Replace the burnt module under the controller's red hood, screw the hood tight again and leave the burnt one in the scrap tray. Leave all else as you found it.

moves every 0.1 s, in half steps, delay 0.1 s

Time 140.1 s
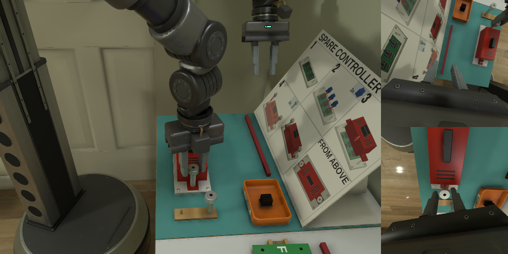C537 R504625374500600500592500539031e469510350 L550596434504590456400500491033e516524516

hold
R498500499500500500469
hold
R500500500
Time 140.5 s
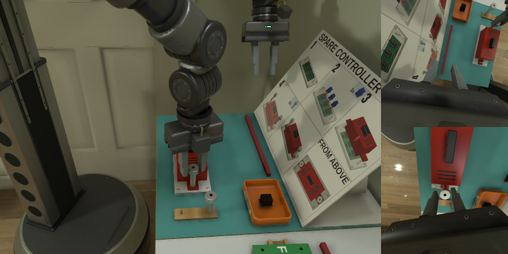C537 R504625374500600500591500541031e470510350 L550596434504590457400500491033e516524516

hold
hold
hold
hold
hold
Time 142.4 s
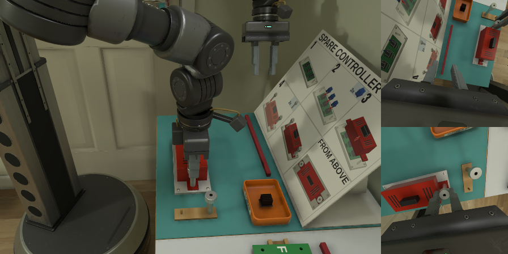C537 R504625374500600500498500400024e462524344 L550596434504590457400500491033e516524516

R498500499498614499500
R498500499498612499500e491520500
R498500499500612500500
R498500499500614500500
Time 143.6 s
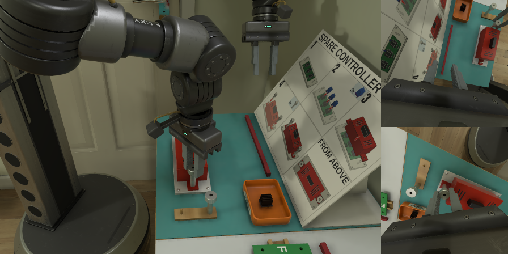C537 R504625374500600500443500582024e458533343 L550596434504590456400500491033e516524516

R498500499500614500500e500500500
R498500499500604500510e502498501
R498500499500566500508
R498500499500524500500
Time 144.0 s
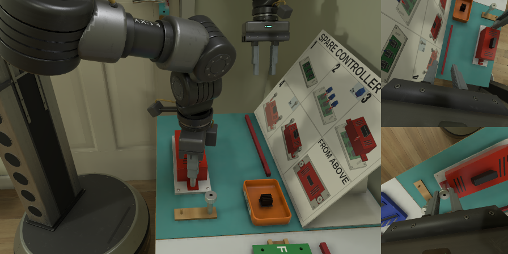C537 R504625374500600500521500598024e458532343 L550596434504590456400500491033e516524516

hold
hold
hold
hold
hold
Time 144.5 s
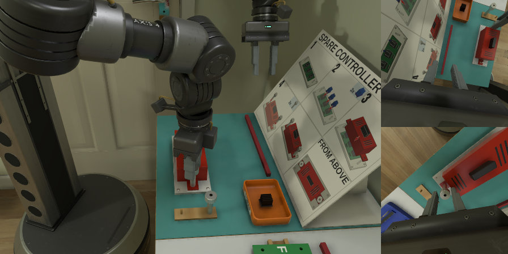C537 R504625374500600500531500595032e458533343 L550596434504590457400500491033e516524516

R500500500500452500500
R500500500500406500500
R500500500500388500500e513472500
R500500500500388500500
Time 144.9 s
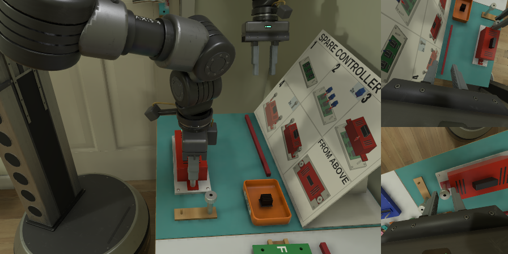C537 R504625374500600500488500599032e459531343 L550596434504590457400500491033e516524516

R500498500500388500500
R497498501500388500500
R500498500500388500500e514470504
R500500500500386500500
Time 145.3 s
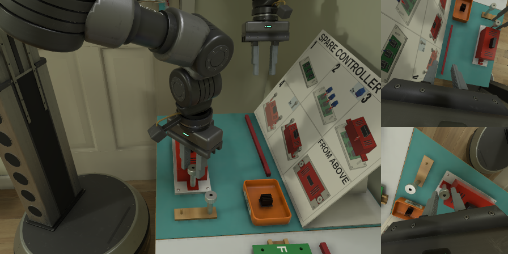C537 R504625374500600500418500558032e461525343 L550596434504590457400500491033e516524516

R500500500500386500500
R499500502500386500500
R500498500500386500500e516468509
R500498500500388500500
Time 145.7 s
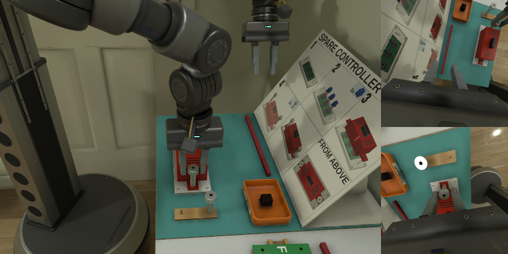C537 R504625374500600500402500478032e464520345 L550596434504590457400500491033e516524516

R498500499500386500500
R498500499500386500500
R500498500500386500500e507488508
R500500500500388500500e503498503
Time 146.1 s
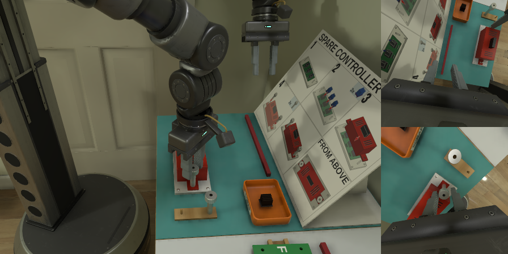C537 R504625374500600500451500413032e467514347 L550596434504590457400500491033e516524516

R500500500500388500500e495504496
R500500500500388500500e495504496
R500500500500386500500e500502500
R500500500500386500500e500498500
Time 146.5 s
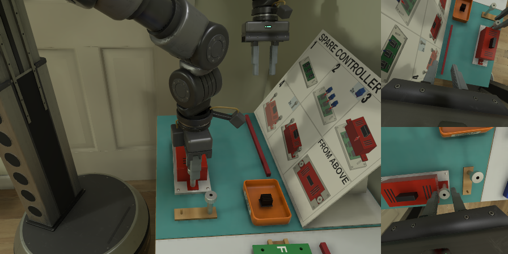C537 R504625374500600500532500405032e467514347 L550596434504590457400500491033e516524516

R500500500502388501500e500500500
R500500500502388501500e500500500
R500500500500388500500e498500499
R500498500500386500500e500498500
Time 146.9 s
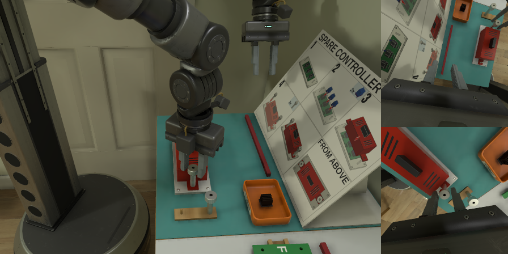C537 R504625374500600500592500460032e467514347 L550596434504590456400500491033e516524516

R498500499500386500500
R500500500500394500500
R500498500500432500500
hold
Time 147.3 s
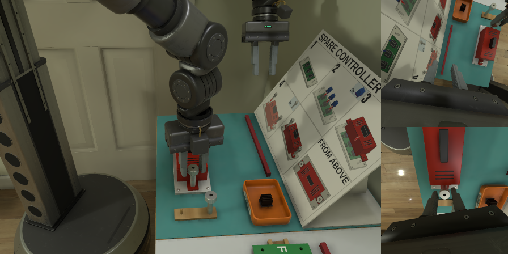C537 R504625374500600500593500536032e469511349 L550596434504590457400500491033e516524516

hold
R500500500500500500469
hold
hold
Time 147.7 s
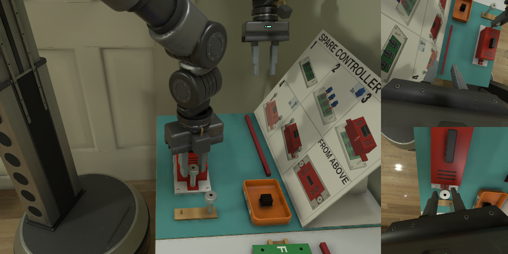C537 R504625374500600500591500541027e469511349 L550596434504590457400500491033e516524516

hold
hold
hold
R497500501500546500500
R497500501500594500500
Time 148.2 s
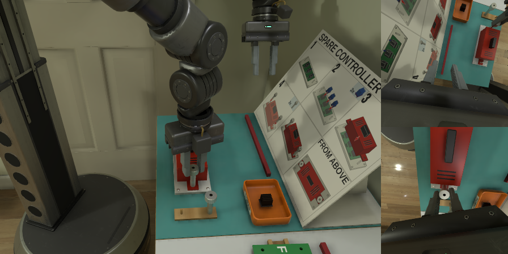C537 R504625374500600500591500541024e469511349 L550596434504590457400500491033e516524516

R497500501500612500500
R497500501500616500500
R497500501500616500500
R500500500501614498500
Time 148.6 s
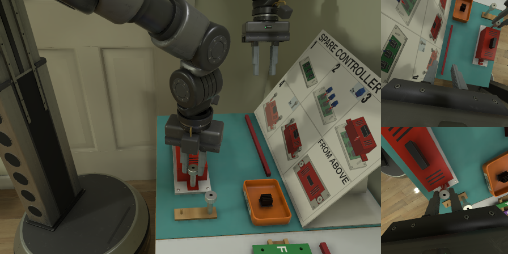C537 R504625374500600499595500468024e466516346 L550596434504590457400500491033e516524516

R500500500501614498500
R500500500500612500500
R500500500500614500500
R500500500500614500500
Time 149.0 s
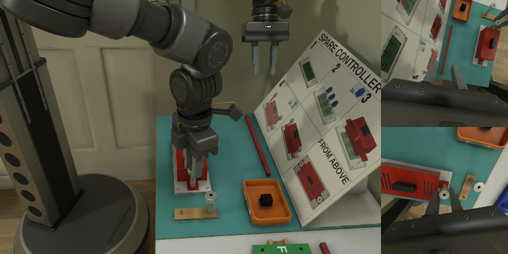C537 R504625374500600500539500408024e463522344 L550596434504590457400500491033e516524516

R500500500500612500500
R500500500500614500500
R501500498500612500500
R501500498500612500500
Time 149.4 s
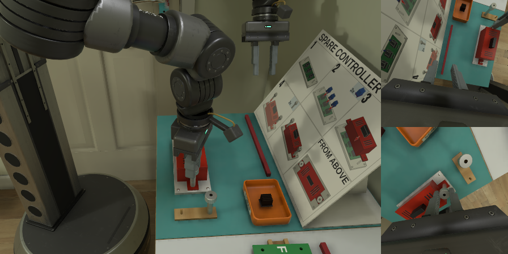C537 R504625374499600500457500410024e460528343 L550596434504590457400500491033e516524516

R499500497498612499500
R499500497498614499500e492514498
R499500497500614500500e498502499
R499500497500614500500e501496498
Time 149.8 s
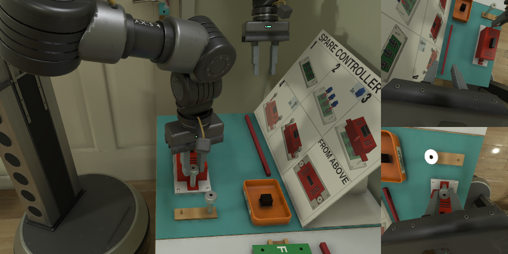C537 R504625374500600500404500471024e458533343 L550596434504590456400500491033e516524516

R499500497500614500500e500500500
R499500497500612500500e501498498
R499500497500614500500e502502501
R497500497499612502500e500500500
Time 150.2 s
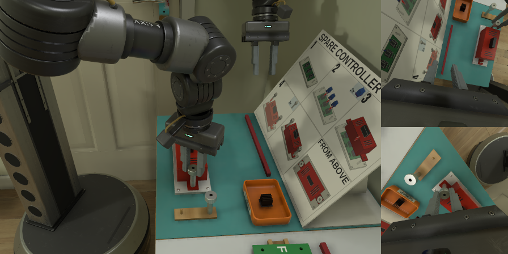C537 R504625374500600500415500552024e458533343 L550596434504590456400500491033e516524516

R497500497499614502500e502498501
R496500498499612502500e500498500
R496500498499612502500e502496501
R496500498500604500510
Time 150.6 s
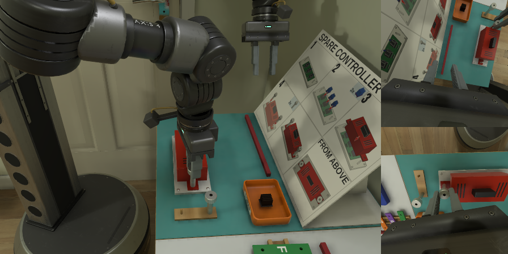C537 R505625374500600500482500598024e458533343 L550596434504590456400500491033e516524516

R496500498500566500507
R496500498499526502500
hold
hold
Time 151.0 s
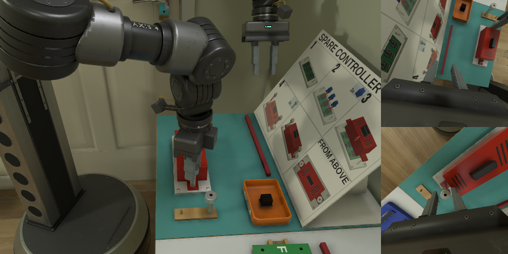C537 R504625373500600500532500595031e457534343 L550596434504590457400500491033e516524516

R501500503500498500500
hold
hold
hold
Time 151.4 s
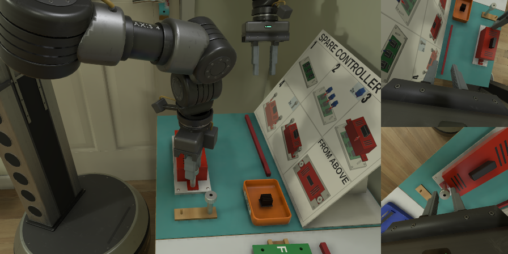C537 R504625374500600500531500595031e457534344 L550596434504590457400500491033e516524516

R500500500500454500500
R500500500500406500500e511474496
R500498500500388500500
R500498500500388500500
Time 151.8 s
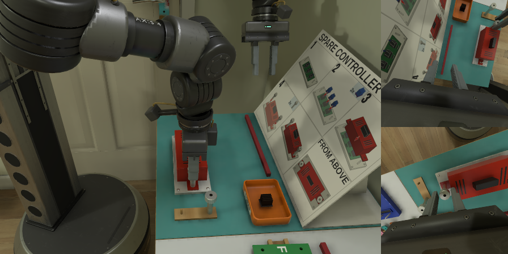C537 R504625374500600500488500599031e459532344 L549596434504590457400500491033e516524516

R500498500502386501500
R498500499500386500500
R500500500500386500500e514470504
R499500502500386500500
